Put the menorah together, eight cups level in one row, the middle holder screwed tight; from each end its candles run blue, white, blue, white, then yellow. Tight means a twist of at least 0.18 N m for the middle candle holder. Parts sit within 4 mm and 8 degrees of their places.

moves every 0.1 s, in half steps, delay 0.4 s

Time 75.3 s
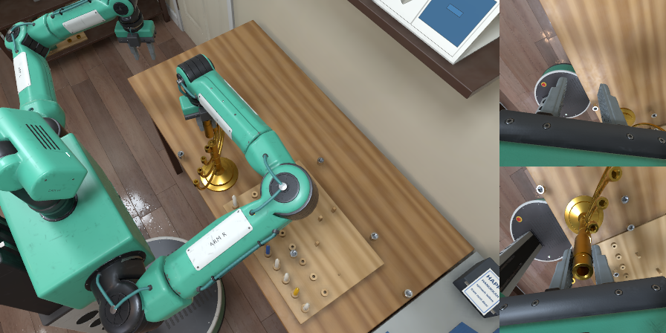C561 R462717403500600500596501529025e513663325 L407719475500600500600500498044e320697471

hold
R502508488
R505520479500500498500
R506526483
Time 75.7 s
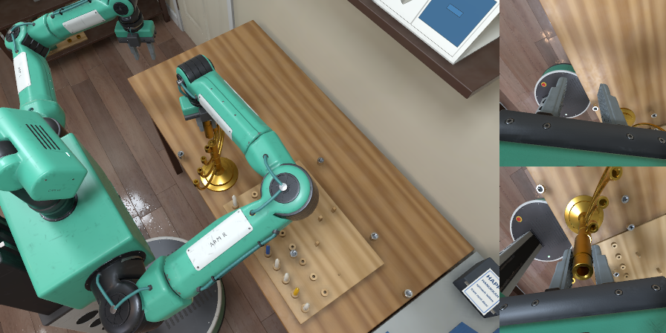C561 R462717403500600500596501529025e513663325 L407719475500600500600500498044e320697471

R503524492
R499514496
R498504498
hold
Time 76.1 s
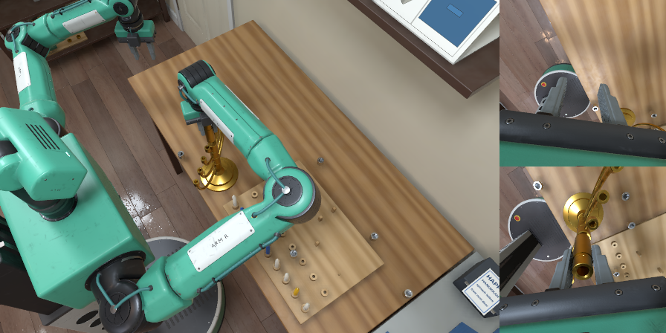C561 R463721400500600500596500529025e515665323 L407719475500600500600500498044e320697471

hold
R498502498500546500500
R498502498500590500500e492476499
R500504498500604500500
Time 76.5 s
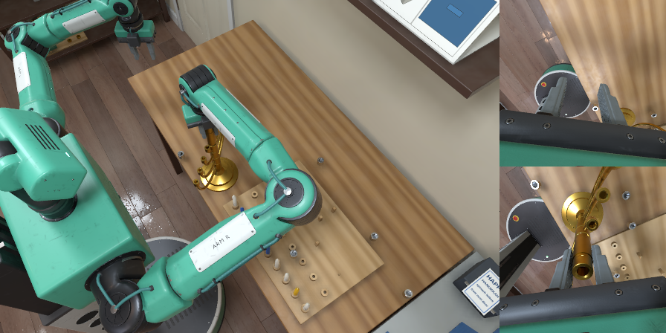C561 R463723400500600500596500529025e515666323 L407719475500600500600500498044e320697471

R500504498500606500500e488470498
R500502498500608500500
R500502498500608500500
R499502496500606498500e482466498
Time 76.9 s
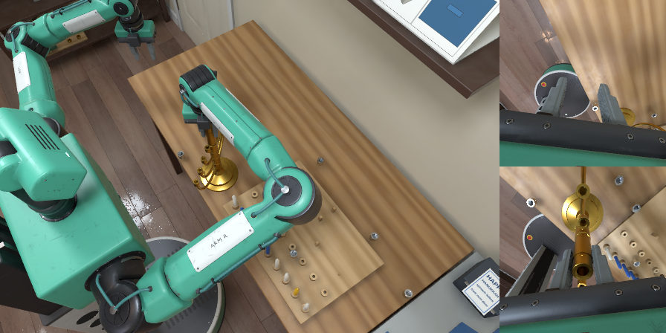C561 R463723400500600499597500477025e514662323 L407719475500600500600500498044e320697471

R499502496498606498500
R499502496498606500500e478462499
R501502496500606500500
R501502496500606498500
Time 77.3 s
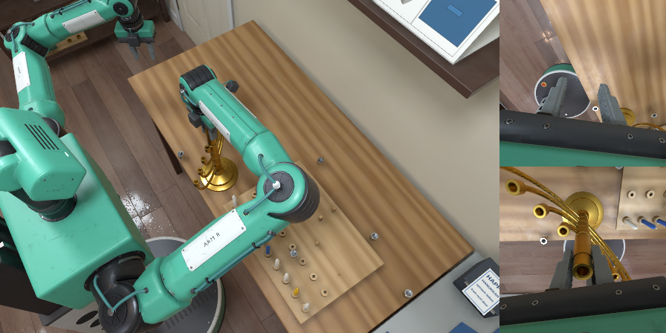C561 R463723400500600500551500414025e511654321 L407719475500600500600500498044e320697471

R501502496498606498500e470462502
R501502496498608498500
R501502496498606498500e464460503
R501502496498606498500
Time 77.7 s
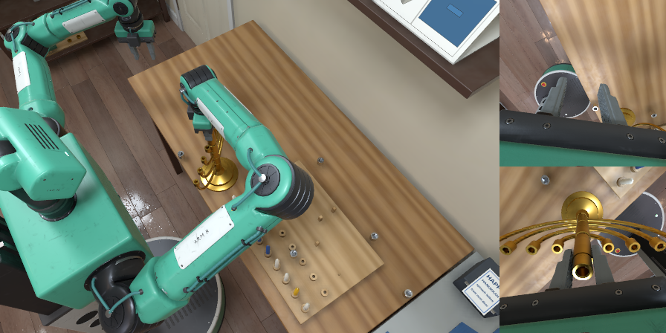C561 R463723400499600500473500404025e506646320 L407719475500600500600500498044e320697471

R501502496498606498500e458458504
R499502496498606500500
R499502496500606498500
R499502494500606498500e444458507
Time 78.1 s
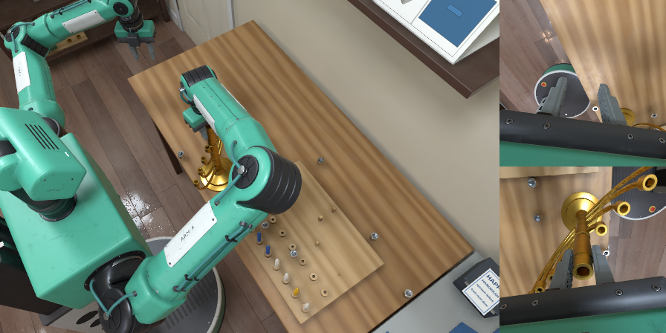C561 R463723401499600500412499453025e499637320 L407719475500600500600500498044e320697471

R499502494498606500500
R499502494498606500500
R499502494498606498500e433466513
R499502494498606498500
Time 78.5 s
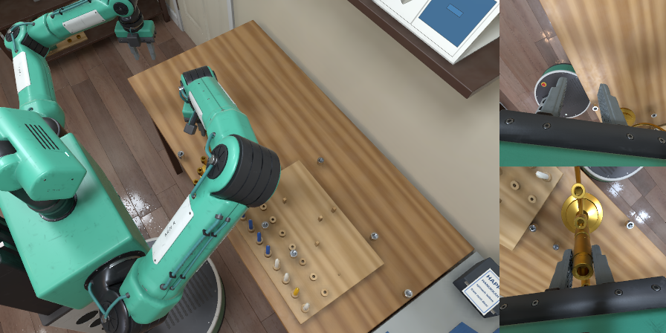C561 R463723401499600500405499531025e488628320 L407719475500600500600500498044e320697471

R499502494500606498500e451480513
R499502494500606498500e479494509
R499502496498606500500e493502509
R499502496498606500500e497504508
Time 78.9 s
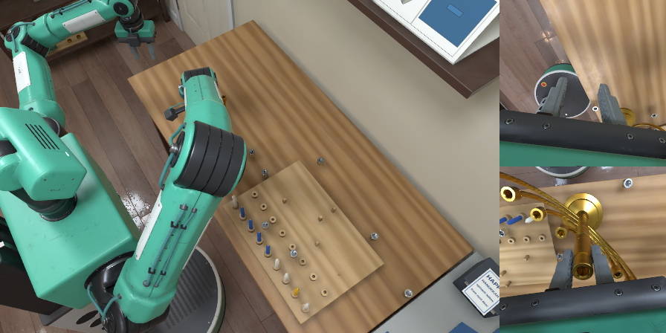C561 R463723401499600500457499590025e475620321 L407719475500600500600500498044e320697471

R499500496498606498500e499504508
R497500496498606498500
R497500496500598500500e453486514
R497500496500560500500
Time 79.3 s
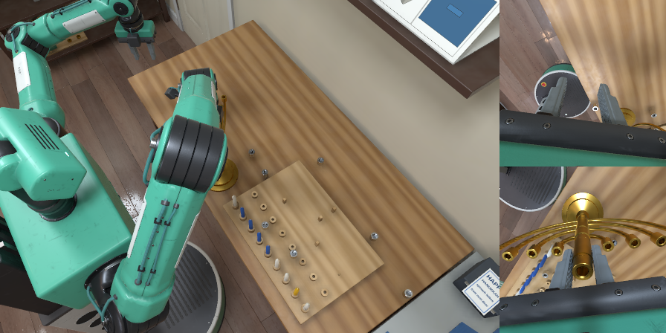C561 R463723400500600500535500594025e472618321 L407719475500600500600500498044e320697471

R499500496500520500500
hold
hold
R499502496500500500515
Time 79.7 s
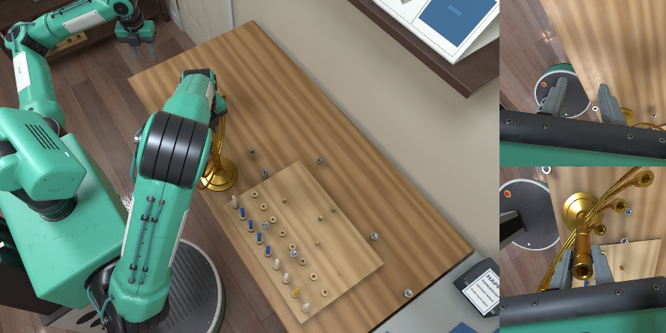C561 R463723400500600500585500552025e466616322 L407719475500600500600500498044e320697471

R499502496500500500512
hold
R500498498
R500498498500476500500
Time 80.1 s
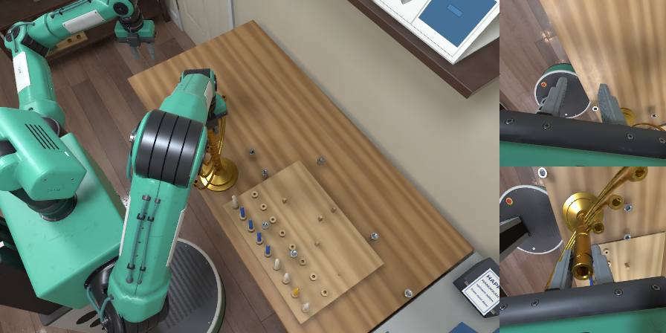C561 R463723400500600500586500551028e465616322 L407719475500600500600500498044e320697471

R498498498500436500500
R497498496500408500500
R499498496500400500500
R500498498500400500500
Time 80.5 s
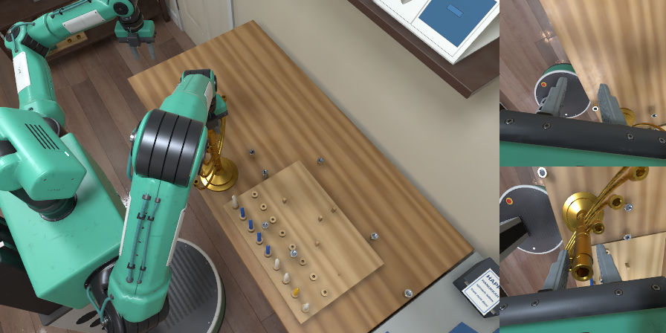C561 R463723400500600500582500557037e467617322 L407719475500600500600500498044e320697471

R500498498502400500500
R500498498502400502500
R499500496500400502500
R499500496500400500500
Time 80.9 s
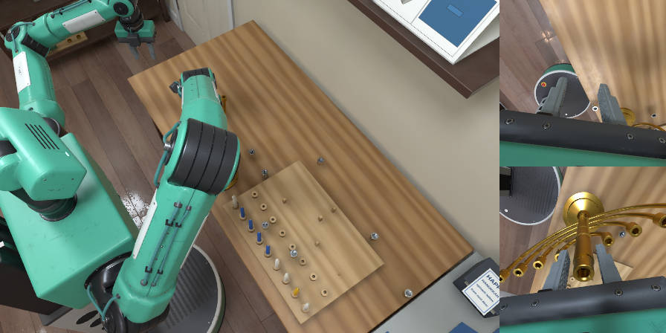C561 R463723400500600499523501597037e480622321 L407719475500600500600500498044e320697471

R499498496500400500500
R499498496500400500500e541540503
R499498496500400500500
R497498496500400502500
